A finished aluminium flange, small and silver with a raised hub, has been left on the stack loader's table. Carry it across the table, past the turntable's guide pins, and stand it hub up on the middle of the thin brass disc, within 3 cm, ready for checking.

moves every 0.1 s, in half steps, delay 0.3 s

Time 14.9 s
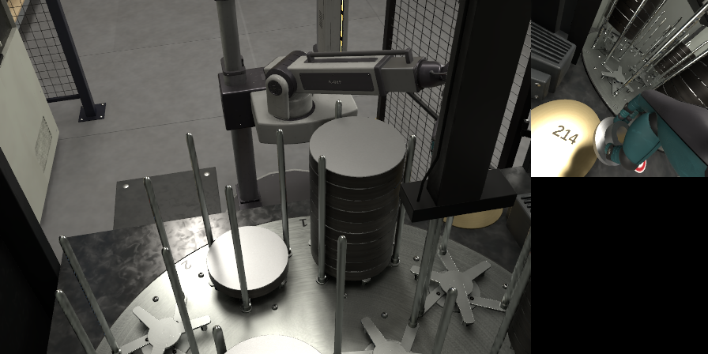C542 R609754539500600499472499404037t515518622i521567623m504573623r487566620l473566608e593711581

R525568491t501526493m500490497r501495498
R513560494
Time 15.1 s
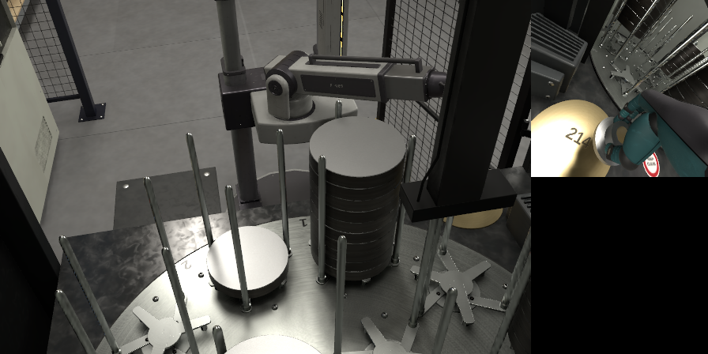C542 R615763537500600499473499404037t515518622i521567623m504573623r487566620l473566608e599718579

R505548498
R501532496
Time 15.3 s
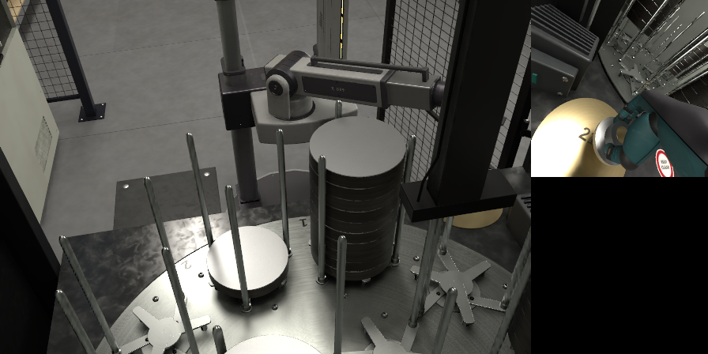C542 R620771536500600500475500403037t515518622i521567623m504573623r487566620l473566608e603725577

R501520496
R499510497
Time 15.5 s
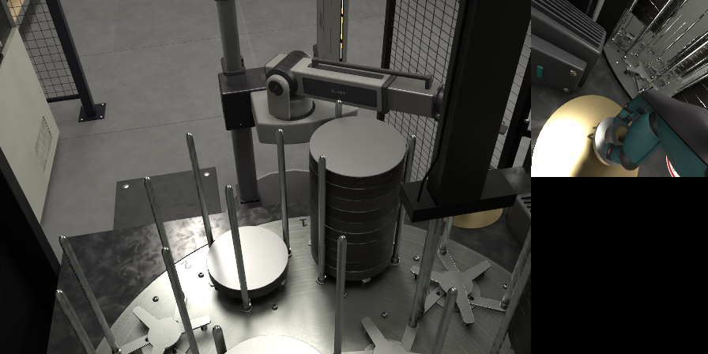C542 R622778535500600500475500403037t515518622i521567623m504573623r487566620l473566608e604731577

hold
hold
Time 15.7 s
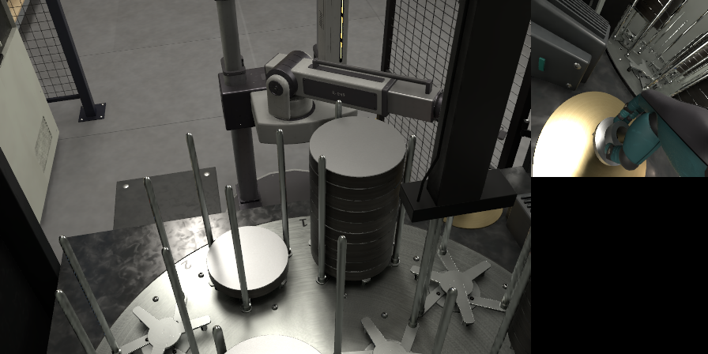C542 R622782535501600500475500403037t515518622i521567623m503573623r487566620l473566608e604734577

Rt500513498i499494499m501495499r501498499
R498504499t500501500i500501500m500501500r500501500
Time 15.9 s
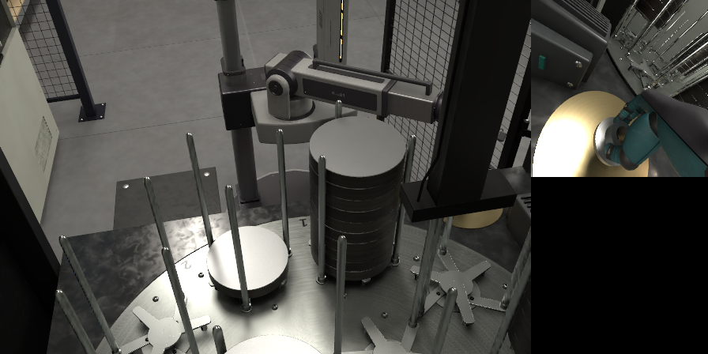C542 R622783535501600499475500403037t515518622i521567623m503573623r487566620l473566608e604735577

Rt500499500l500501500
R498502499r500501500
R498498499t500499500i500501500m500501500r500501500l500502500
R498494499r500501500l500502500
R497482501t500496500i500505500m500505500r500505500l500505500
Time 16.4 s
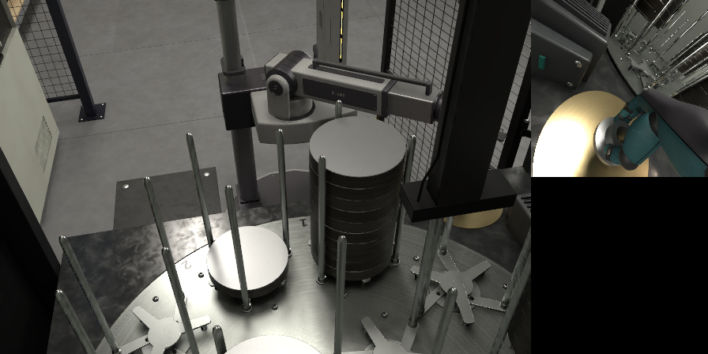C542 R622783535501600499475500403040t515516622i522569623m503574623r487567620l473566608e604735577

R496464500t500494500i500513500m500507500r500511500l500512499
R486440503t500493500i499515500m500509500r500516500l500516498
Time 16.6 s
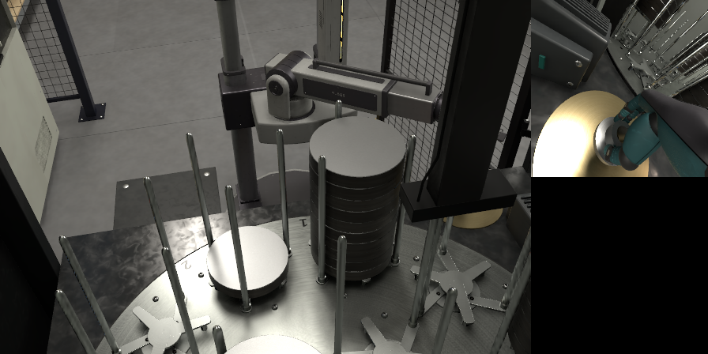C542 R622783535501600500475500403041t515516622i522569623m503575623r487568620l473567608e604735577

R476422506t500492500i499514500m500510500r500515500l500515497
R465410507500502500500t500492500i500511499m501510499r500514500l500512497
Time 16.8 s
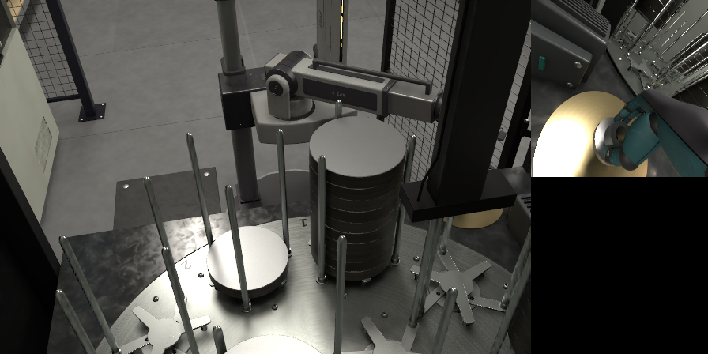C542 R622782535501600500475500403044t515515622i522571623m503576623r487569620l473569608e604733577

R458412509t500491500i500509499m501510500r501512500l500511496
R458430507t500495500
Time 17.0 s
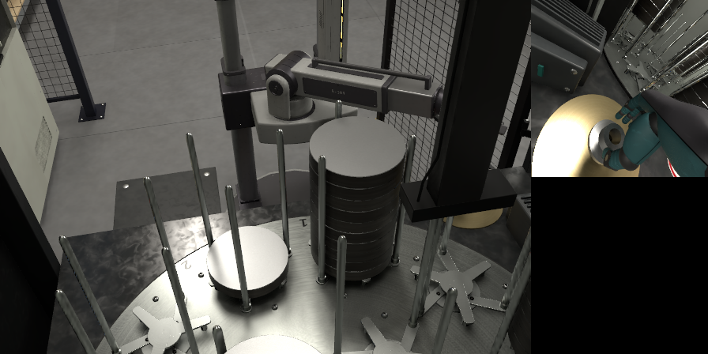C542 R621776536501600499475500403057t516510622i521581623m503582623r487579620l472579607e603728577

R468456504499502502500m500504500
R483478500
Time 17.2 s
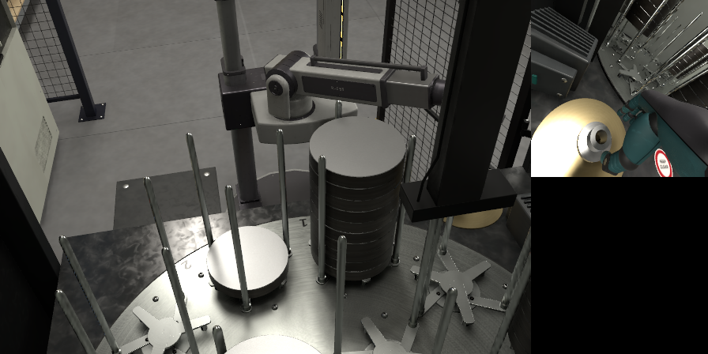C542 R618766537501600499474500403069t515505622i521589623m504588623r487588620l472587605e600720579

R494492498
hold
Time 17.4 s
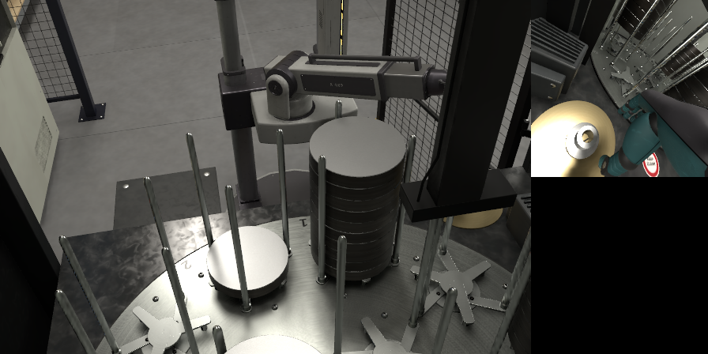C542 R613758538501600499474499403079t515500622i521594622m504594623r488595620l472593603e596714580

hold
hold
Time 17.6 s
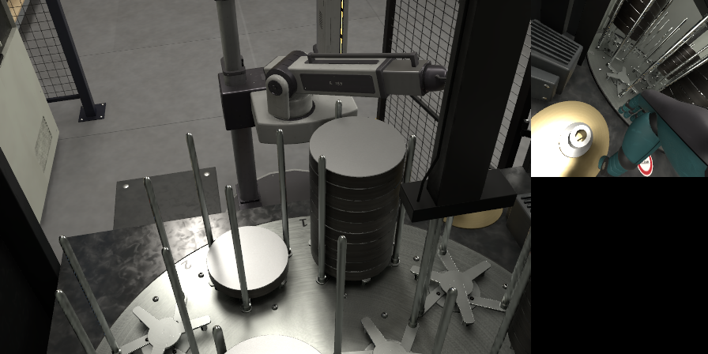C542 R611755538500600499473499404080t515500622i521594622m504595623r488596620l472594602e595712580

hold
R496500499
hold
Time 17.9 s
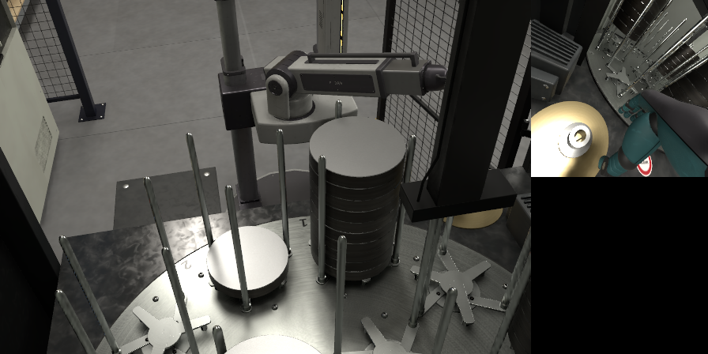C542 R611755538500600499473499404080t515500622i521594622m504595623r488596620l472595602e595711580

R497500497
hold
hold
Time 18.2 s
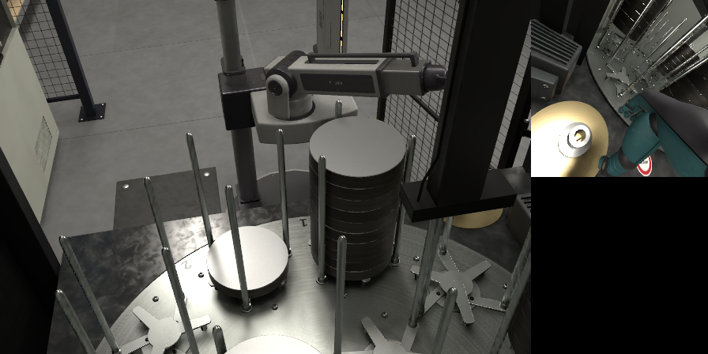C542 R611755538500600499473499404080t515500622i521594622m504595623r488596620l472595602e595712580

hold
hold
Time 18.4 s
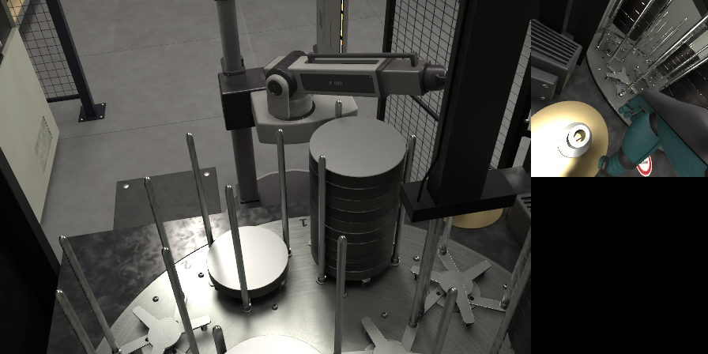C542 R611755538500600499473499404080t515500622i521594622m504595623r488596620l472595602e595712580

hold
hold
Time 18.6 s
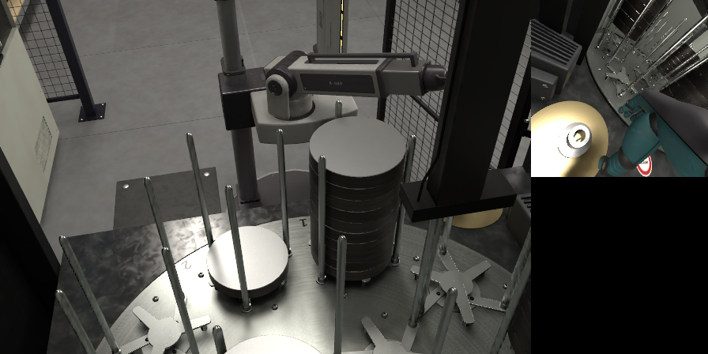C542 R611755538500600499473499404080t515500622i521594622m504595623r488596620l472595602e595712580

hold
hold
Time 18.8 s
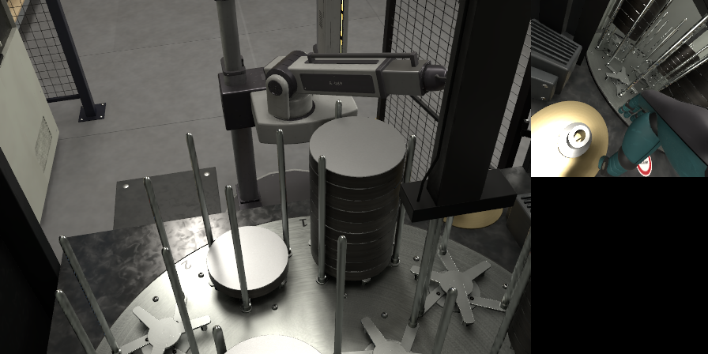C542 R611755538500600499473499404080t515500622i521594622m504595623r488596620l472595602e595712580

hold
hold
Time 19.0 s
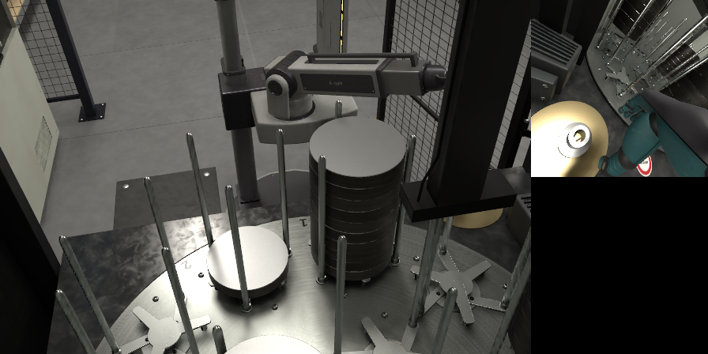C542 R611755538500600499473499404080t515500622i521594622m504595623r488596620l472595602e595712580

done
